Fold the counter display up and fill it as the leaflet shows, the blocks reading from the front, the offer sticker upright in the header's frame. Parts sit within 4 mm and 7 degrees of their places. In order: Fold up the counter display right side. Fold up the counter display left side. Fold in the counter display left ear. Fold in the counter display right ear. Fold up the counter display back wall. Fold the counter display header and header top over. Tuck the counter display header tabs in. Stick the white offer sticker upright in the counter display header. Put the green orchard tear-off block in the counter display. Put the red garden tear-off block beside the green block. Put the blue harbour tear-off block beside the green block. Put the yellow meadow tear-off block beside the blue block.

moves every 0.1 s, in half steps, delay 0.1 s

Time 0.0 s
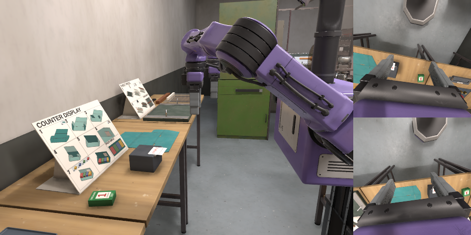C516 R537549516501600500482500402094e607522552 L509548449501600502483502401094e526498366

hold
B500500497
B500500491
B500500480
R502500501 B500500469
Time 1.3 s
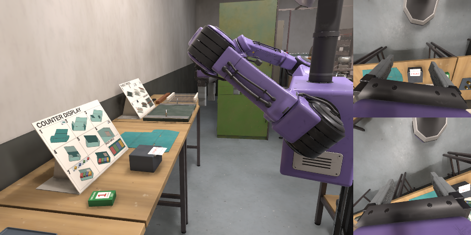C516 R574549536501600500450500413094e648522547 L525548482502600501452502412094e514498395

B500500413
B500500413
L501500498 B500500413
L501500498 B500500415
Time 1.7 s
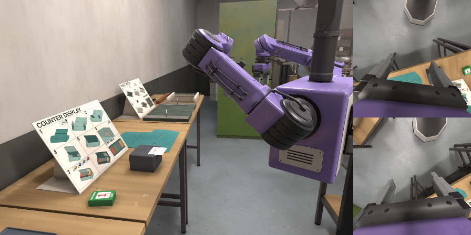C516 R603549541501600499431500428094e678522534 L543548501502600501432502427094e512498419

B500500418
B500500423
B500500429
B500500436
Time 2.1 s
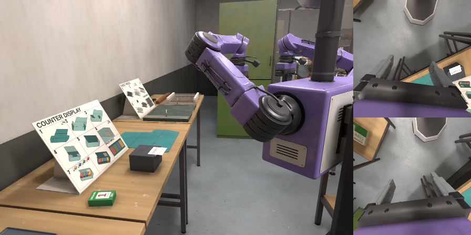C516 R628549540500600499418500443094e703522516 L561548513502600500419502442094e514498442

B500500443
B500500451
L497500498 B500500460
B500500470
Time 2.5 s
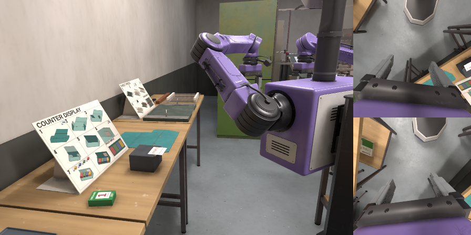C516 R650549535500600499409500459094e717522500 L579548521502600500409502458094e520498458

B500500480
R496500499
L496500499 B503500498
B510500501
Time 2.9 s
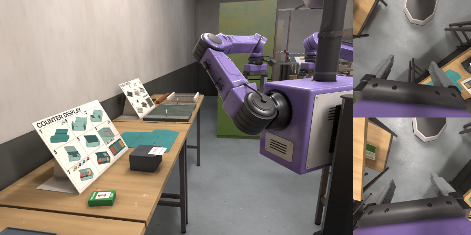C516 R655549533500600499407500464094e722522493 L584548522502600500407502462094e522498464

R496500502 B520500500
B530500500
B538500500
B546500500
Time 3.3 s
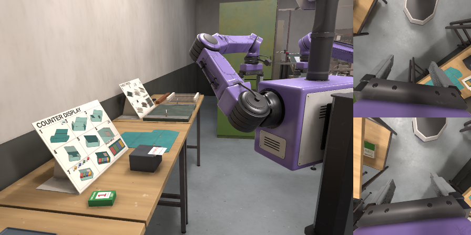C516 R652549541500600500407500464094e720522499 L580548530502600500407502462094e519498470

B553500500
B560500500
B565500500
B570500500
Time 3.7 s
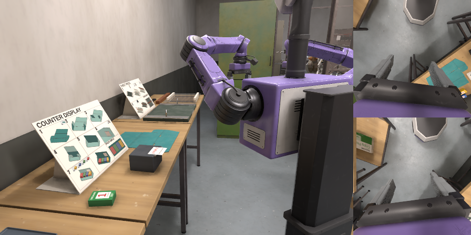C516 R644549561500600500407500464094e712522518 L572548550502600500407502462094e511498489

B573500500
B575500499
B575500499
B575500499
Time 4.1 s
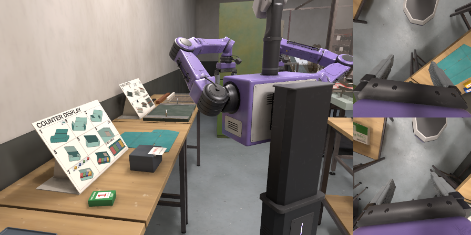C516 R632549590500600499407500464094e701522545 L561548578502600500407502462094e501498516

B573500500
B570500500
B565500500
B560500500
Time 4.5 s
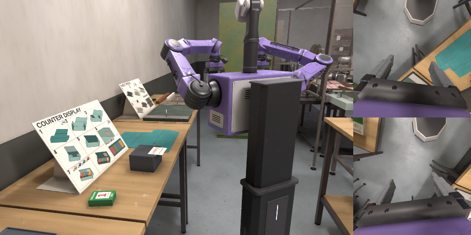C516 R622550617500600499407500464094e690521573 L550549606502600500407502462094e490498544

B554500500
B547500500
B539500499
B530500499
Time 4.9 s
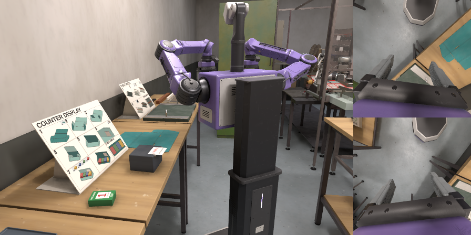C516 R614550637501600499407500464094e682521594 L542549625502600500407502462094e481498565

B521500500
B511500500
B504500502
B500500509
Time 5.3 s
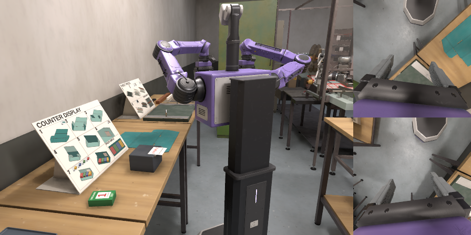C516 R611550644501600499407500464094e678521602 L539549633502600500407502462094e478498574

B499500519
B499500530
B500500539
R496500502 B500500549
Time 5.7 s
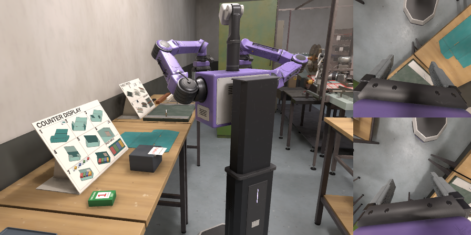C516 R605549645500600499409500459094e675522607 L534548630502600500410502457094e476498570

L496500499 B500500557
R498498499 B500500565
R497498498 B500500571
B500500577
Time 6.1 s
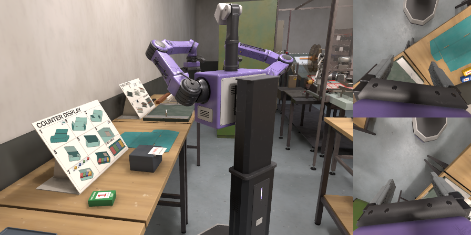C516 R585549650500600499417500444094e661521623 L517548623502600500418502443094e471498555

B500500581
B500500584
B500500586
B500500588
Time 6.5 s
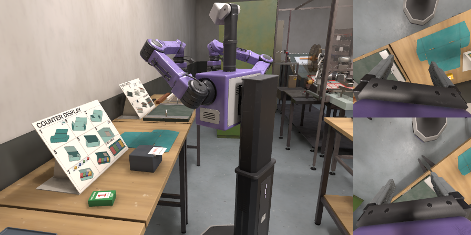C516 R556549651501600499432500427094e638521642 L497548609502600501433502426094e467498533

B500500587
B500500585
B500500582
B500500578
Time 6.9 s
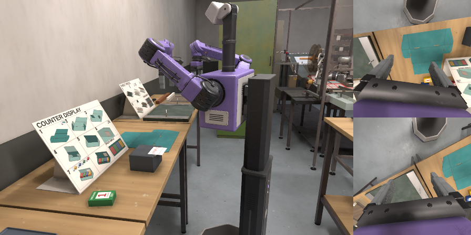C516 R527549644501600500452500412094e608521655 L479548590502600501453502412094e469498508

B500500572
B500500565
B500500558
R502500501 B500500550
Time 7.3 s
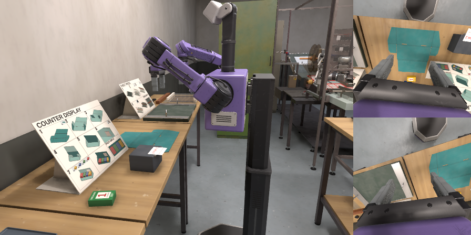C516 R507549635501600500468500405094e581521661 L470548573501600502470502405094e476498489

B500500541
B500500531
R503500502 B500500521
L502500504 B500500510
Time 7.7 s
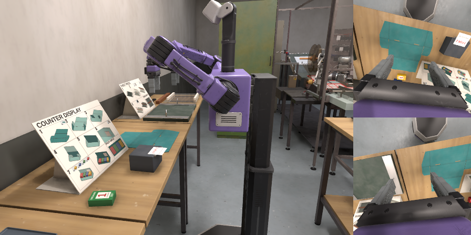C516 R494549627501600500481500402094e565521662 L465548560501600502482502402094e481498478

R503500502
hold
hold
hold
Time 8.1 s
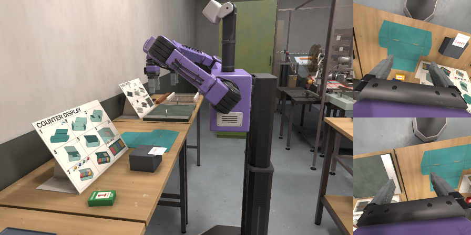C516 R493549626501600500482500402094e563521662 L465548560501600502483502401094e482498476

hold
R491512492 L509510504501502506500
R482526483500500500494e482504502 L519520511504502512500
R471546471497500501500e467508502 L531538518505504521500
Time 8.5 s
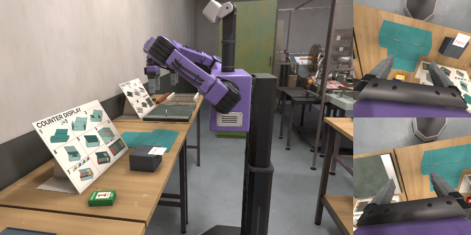C516 R493550626501600500481500402094e563521662 L465549560500600502483502401094e482498477

R462560463497502501494 L537552525508506527500
R455574455 L542566528509508533500
R453584452496502502495 L542574531510508538500
R455590453e455500496 L540580530510508538500
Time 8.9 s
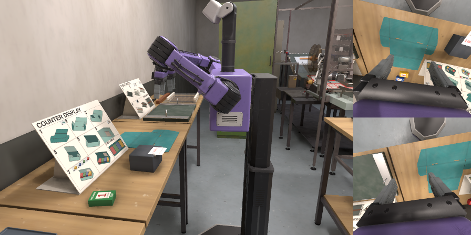C516 R487560620501600499481499402079e558521662 L471557564485599506480503402094e482499476

R458592455495502504496 L536584529512510539500
R462592460 L530588527512510539500
R464594464496502502495 L525590524512510539500
R470594470496502502500 L518594519512510539500
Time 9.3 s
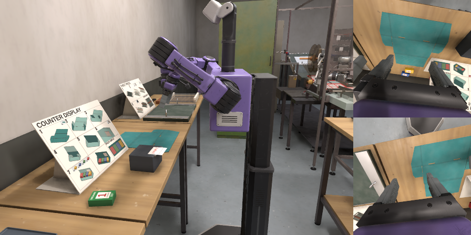C516 R480574613501600497480498402070e550521661 L477571568464592513474503403094e482499481

R475596473496502502495 L513594516512510539500
R482598481495502504500e471526500 L509596516511510541500
R486598486 L506598513510508538500
R491600492 L502602511508508534500
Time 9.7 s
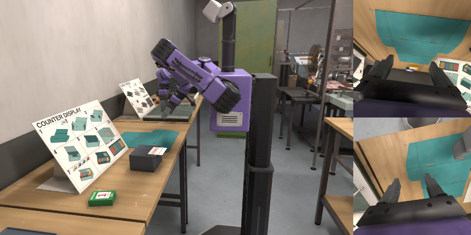C516 R476588609501600496479496402065e543522660 L479584571448583520469503405094e484500490

R495600497 L497604508507506526500
R498598499 L492606504505504518500
R498594499499500502500e480530501 L486602503e489566553
R500580500 L486590503e474576531
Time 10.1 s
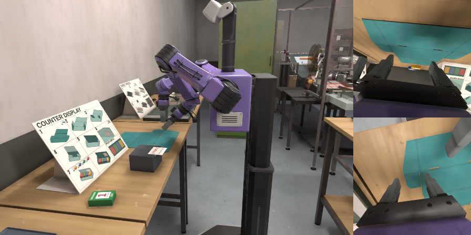C516 R475604608500600495479495402065e539526660 L479601572436572525466502406094e486505504

R500564500 L487574501e467574514
R500540500 L490546501
L496524499
hold
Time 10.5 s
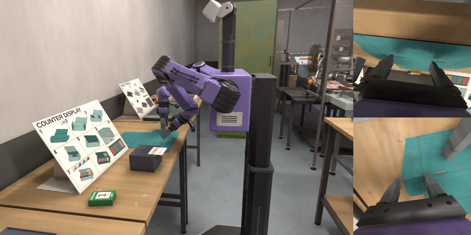C516 R475616608499600494479494402065e536530660 L477614573435571525465502406094e482516508

hold
hold
hold
L500504500
L500514500
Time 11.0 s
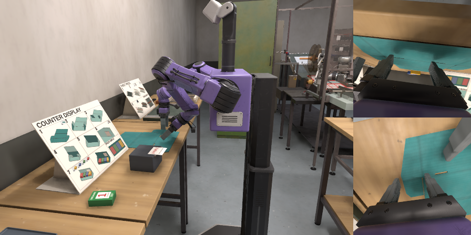C516 R475616608499600494479494402065e536530660 L477614573434571526465502406094e482517508

L501524498
L501528498
L498528499
L500524500
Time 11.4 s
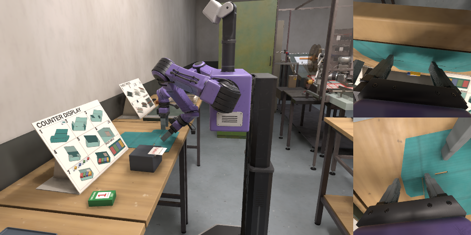C516 R475616608499600494479494402065e536530660 L477617573434571525465502406094e482519509

L500522500
L500518500
L498516499
L496514499
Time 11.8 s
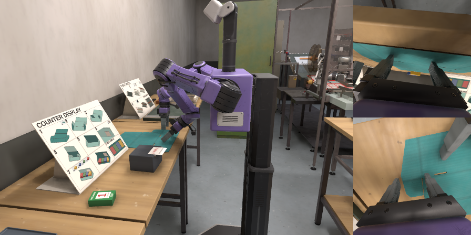C516 R476616608499600494479494402065e536530660 L477618573433570526465502406094e482520510

L497512498
hold
hold
hold
